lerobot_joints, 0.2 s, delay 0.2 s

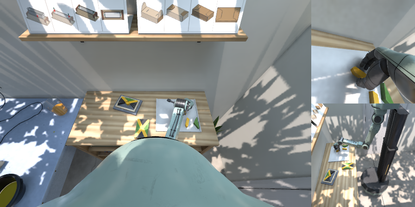R joints 20 11 89 -14 -66 24, 615 -223 41, 0 0 -100, 74 -67 0, 42, tips 19 26 149, 31 86 149, 8 87 150, -13 48 79. Torso joints 772. Base. Head 0 56. Camera 101 0 891, 56 0 -83, 0 -100 0
{"j1.pos": 19.8, "j2.pos": 11.0, "j3.pos": 89.5, "j4.pos": -14.5, "j5.pos": -66.2, "j6.pos": 24.0, "grip.pos": 36, "thumb_x.pos": 19.1, "thumb_y.pos": 25.8, "thumb_z.pos": 148.8, "index_x.pos": 31.1, "index_y.pos": 86.4, "index_z.pos": 149.5, "middle_x.pos": 8.1, "middle_y.pos": 86.9, "middle_z.pos": 149.7, "ring_x.pos": -13.2, "ring_y.pos": 48.1, "ring_z.pos": 79.3, "t1.pos": 772.4, "forward.pos": 0.0, "left.pos": 0.0, "turn_left.pos": 0.0, "pan.pos": -0.1, "tilt.pos": 56.0}

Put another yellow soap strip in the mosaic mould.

{"j1.pos": 19.8, "j2.pos": 11.0, "j3.pos": 89.0, "j4.pos": -14.5, "j5.pos": -65.7, "j6.pos": 24.2, "grip.pos": 33, "thumb_x.pos": 19.1, "thumb_y.pos": 30.8, "thumb_z.pos": 148.8, "index_x.pos": 31.2, "index_y.pos": 84.4, "index_z.pos": 149.5, "middle_x.pos": 8.1, "middle_y.pos": 83.9, "middle_z.pos": 149.7, "ring_x.pos": -13.2, "ring_y.pos": 48.1, "ring_z.pos": 79.0, "t1.pos": 772.4, "forward.pos": 0.1, "left.pos": 0.0, "turn_left.pos": 0.0, "pan.pos": 0.1, "tilt.pos": 56.0}
